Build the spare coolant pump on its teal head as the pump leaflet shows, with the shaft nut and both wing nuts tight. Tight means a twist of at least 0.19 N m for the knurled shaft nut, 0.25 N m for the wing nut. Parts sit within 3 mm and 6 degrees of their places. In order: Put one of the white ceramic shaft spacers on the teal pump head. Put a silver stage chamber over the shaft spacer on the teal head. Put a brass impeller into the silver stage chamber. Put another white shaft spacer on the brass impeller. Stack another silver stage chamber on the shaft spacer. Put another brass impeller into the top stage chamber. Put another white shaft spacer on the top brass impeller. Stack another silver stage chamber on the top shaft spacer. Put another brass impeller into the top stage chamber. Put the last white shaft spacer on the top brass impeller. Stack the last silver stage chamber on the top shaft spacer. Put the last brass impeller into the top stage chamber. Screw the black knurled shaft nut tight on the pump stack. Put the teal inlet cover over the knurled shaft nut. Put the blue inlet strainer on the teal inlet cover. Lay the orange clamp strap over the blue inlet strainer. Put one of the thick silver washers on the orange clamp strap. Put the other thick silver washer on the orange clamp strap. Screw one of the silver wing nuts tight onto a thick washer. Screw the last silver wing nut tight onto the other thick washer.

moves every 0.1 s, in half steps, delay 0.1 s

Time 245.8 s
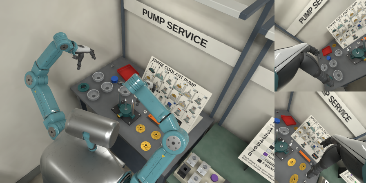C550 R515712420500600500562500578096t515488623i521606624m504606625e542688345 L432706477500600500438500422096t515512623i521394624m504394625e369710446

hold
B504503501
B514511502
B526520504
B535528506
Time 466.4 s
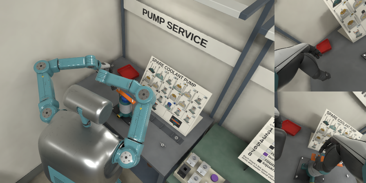C550 R476758474494599513590500543010t517526607i518558609m506545563e516706415 L452768512500600500441500420066t515494625i524413625m507413625e365724478

hold
Rm500499502
hold
hold
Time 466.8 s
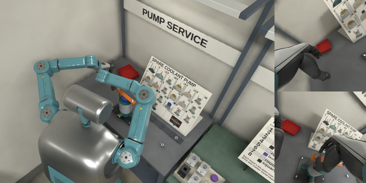C550 R477758474494599513590500543011t516525606i519558608m506544565e516706415 L452768512500600500441500420066t515494625i524413625m507413625e365724478

hold
hold
hold
L501500502
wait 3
L500500500502508499500
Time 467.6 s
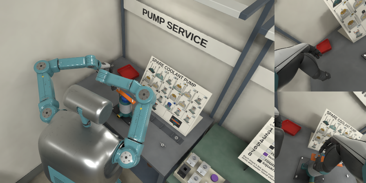C550 R477758474494599513590500543011t516525606i519558608m506544565e516706415 L452768512500600500441500420066t515494625i524413625m507413625e365724478

L500500500502516499500
L498500501500520500500
L498500501500520500500
L500500500500520500500
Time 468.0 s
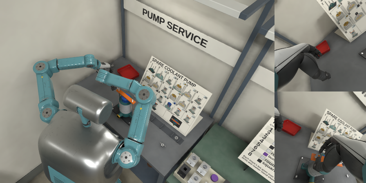C550 R477758474494599513590500543011t516525606i519558608m506544565e516706415 L452768512500600501432500427066t515494625i524413625m507413625e364725478

L500500500500520500500
L500500500500518500500
L500500500500518500500e495500499
L500500500500520500500
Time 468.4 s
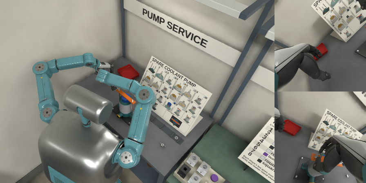C550 R477758474494599513590500543011t516525606i519558608m506544565e516706415 L452768512500600501422501437066t515494625i524413625m507413625e363726478

L500500500500520500500
L500500500499520498500
R500500500 L500500500500518500500
L500500500500518500500
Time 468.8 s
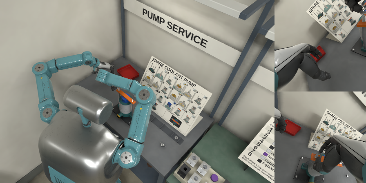C550 R477758474494599513590500543011t516525606i519558608m506544565e516707415 L452768512500600501414501449066t515494625i524413625m507413625e362727478

L500500500500518500500
L500500500500512500500
hold
hold
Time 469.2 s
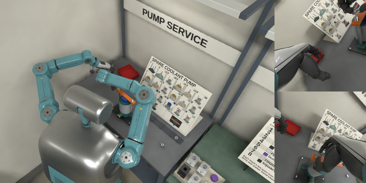C550 R477758474494599513590500543011t516525606i519558608m506544565e516707415 L452768512500600501409501458066t515494625i524413625m507413625e362728478

R501502502499500498500
R504504502500500496500
R505508504
R504510502501500497500
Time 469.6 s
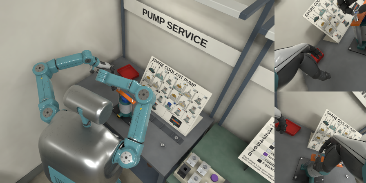C550 R477758475496599513590499543011t516525606i519558608m506544565e516707415 L452768512500600501409501458066t515494625i524413625m507413625e362728478

R501514502
R501512502
R501508502
hold
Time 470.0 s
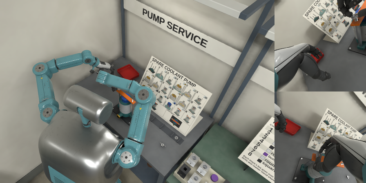C550 R478761475496599513590498543011t516525606i519558608m506544565e516708416 L452768512500600501409501458066t515494625i524413625m507413625e362728478

hold
hold
R500504500
R500510500501500502500
R500512500
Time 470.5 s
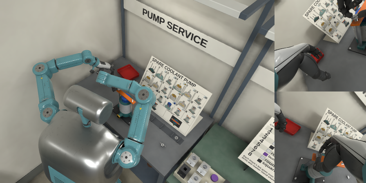C550 R478762475496599513590498543011t516525606i519558608m506544565e516708416 L452768512500600501409501458066t515494625i524413625m507413625e362728478

R500510500
R500506500
hold
hold
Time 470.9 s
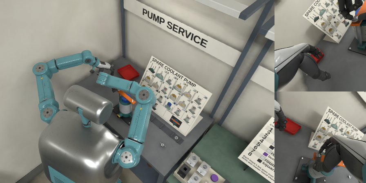C550 R478763475496599513590498543011t516525606i519558608m506544565e516709416 L452768512500600501409501458066t515494625i524413625m507413625e362728478

R500502500500502500500i500497498
R500498500t500501500i500499500
R500486500t500499500i500501500
R500470500t500498500
R503452498500498500500t500497500i500502500
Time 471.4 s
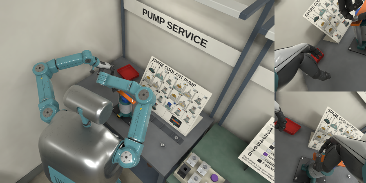C550 R478762475496599513591498542011t516525607i519558608m506544565e516709416 L452768512500600501409501458066t515494625i524413625m507413625e362728478

R507440496t500494500i499511499m500500504
R518448487500496500500t499489504i498517499m500500506
R530462480500494500500t498490505i498516499m500500506
R547480470500492500500t499495502m500500505e554482466
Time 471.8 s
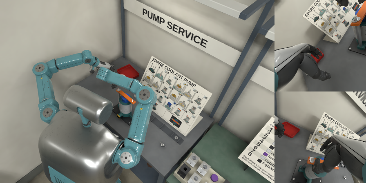C550 R479752474495599513590498544023t516518607i518568608m506544569e517704413 L452768512500600501409501458066t515494625i524413625m507413625e362728478

R560494460498490501500t500500498i499503500
R574510452498488501500t500503496
R584522446498486501500t501503497m500500501 L500502500
R588530444500486500500
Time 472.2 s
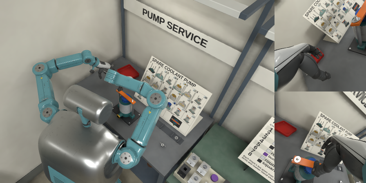C550 R491750466494599513587499550031t515514608i516577607m506544574e532702405 L452768512500600501409501458066t515494625i524413625m507413625e362728478

R589536441500486500500
R587540442498484501500
R588544444498484501500
R586546445498486501500e568542407
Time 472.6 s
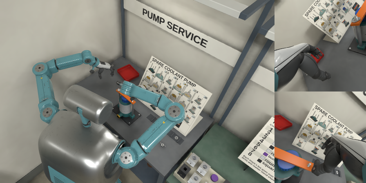C550 R510757454492599512580499560029t516517607i516577607m506544574e552709389 L452768512500600501409501458066t515494625i524413625m507413625e362728478

R583548444497486499500
R583548444499486498500
R584550446500486500500
R583550447500486500500
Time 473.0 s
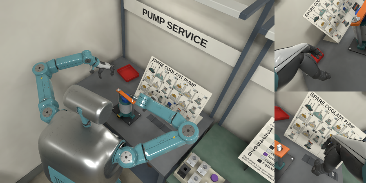C550 R528767442491599511573499568029t516517607i516577607m506544574e566719368 L452768512500600501409501458066t515494625i524413625m507413625e362728478

R583552447500484500500
R582554445500484500500
R582556445498486501500
R579558449498486501500
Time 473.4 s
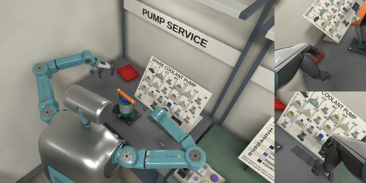C550 R545778431490599510565499576029t516517607i516577607m506544574e570733342 L452768512500600501409501458066t515494625i524413625m507413625e362728478

R577562450500486500500
R574566452500486500500
R571568454500486500500
R558566464499486498500
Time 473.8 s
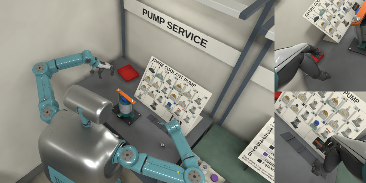C550 R562791420488599508557500582029t516517607i516577607m506544574e566741323 L452768512500600501409501458066t515494625i524413625m507413625e362728478

R542562473499488498500
R525552483
R513540490500498500500
R505520497
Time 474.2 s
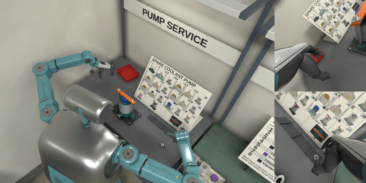C550 R571804414488599507550500587029t516517607i516577607m506544574e563744317 L452768512500600501409501458066t515494625i524413625m507413625e362728478

hold
hold
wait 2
R498508501t500505500i500495500
R499518503
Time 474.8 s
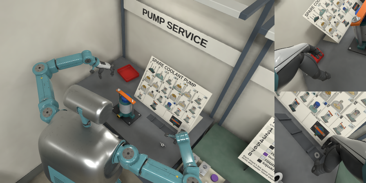C550 R572807413488599507550500587029t516517607i516577607m506544574e563744317 L452768512500600501409501458066t515494625i524413625m507413625e362728478

R499524503i501495500
R500524500t501503500i501495500
R500514500i501495500
Ri500495500
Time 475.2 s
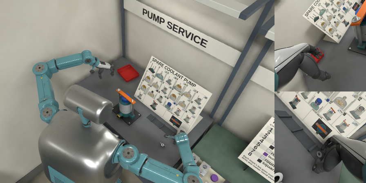C550 R572811414488599507550500587021t516522607i517571607m506544574e564744319 L452768512500600501409501458066t515494625i524413625m507413625e362728478

Rt500503500i500495500
Rt500504500i500495500
Rt500504500i500495500
Rt501504500i501495500
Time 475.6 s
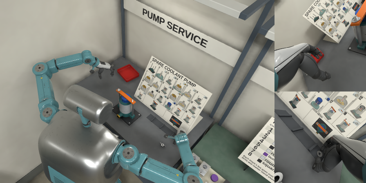C550 R572812414488599507550500587015t517524606i518565608m506544574e564744319 L452768512500600501409501458066t515494625i524413625m507413625e362728478

Rt501504500i501495500
Rt501504500i501495500
Rt500504500i500495500
Rt500501499i500498499
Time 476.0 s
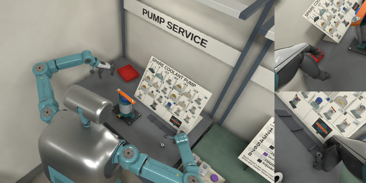C550 R572812414488599507550500587009t518528606i519560608m506544574e564744319 L452768512500600501409501458066t515494625i524413625m507413625e362728478

Rt500504498i501496497m500500498
Rt500506497i501493496m500500497
R500500500i501493496m500500497
R500496500m500500497
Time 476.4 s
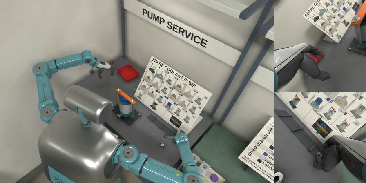C550 R572811414488599507550500587008t518530607i518561608m506544572e564744319 L452768512500600501409501458066t515494625i524413625m507413625e362728478

R500484500m500500497
R498468501
R491452505502496499500m500500497
R483440510500492500500
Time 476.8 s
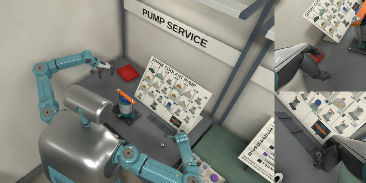C550 R571808414488599507550500587007t518530607i518561608m506544569e564744318 L452768512500600501409501458066t515494625i524413625m507413625e362728478

R467432519500488500500m500500497
R451428526500484500500
R439430534500480500500m500500497
R430434539500480500500
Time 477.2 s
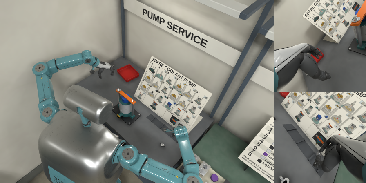C550 R565794417488599506542500591007t518530607i518561608m506544565e564742319 L452768512500600501409501458066t515494625i524413625m507413625e362728478

R422440541498480501500e521476552
R419442543499480503500m500501499e519466561 Le498496501
R417444544501480502500e518462566
R418448546500480500500e513460574
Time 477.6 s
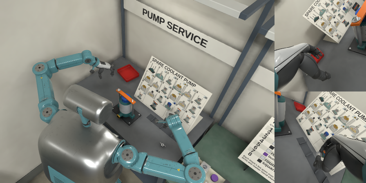C550 R549781426487599504528500596008t518530607i518561608m506544563e568737330 L452768512500600501409501458066t515494625i524413625m507413625e362727478

R413452546500480500500e509458578
R413452546500480500500e504456579
R413454546501480502500e494452585
R414456548501480502500e489456585
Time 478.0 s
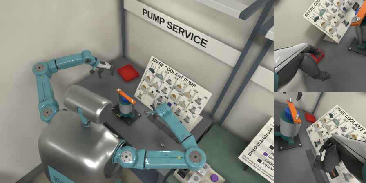C550 R531770435487599502514500599008t518530607i518561608m506545563e570728346 L452768512500600501409501458066t515494625i524413625m507413625e362727478

R412456547501480502500e481456587
R411458545501480502500
R415464545500480500500
R425472542500482500500
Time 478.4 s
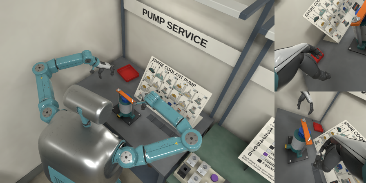C550 R512761445486599500500500600008t518530607i518561608m506545563e567719365 L452768512500600501409501458066t515494625i524413625m507413625e362727478

R444486531
R464500518501496502500
R484504509
hold
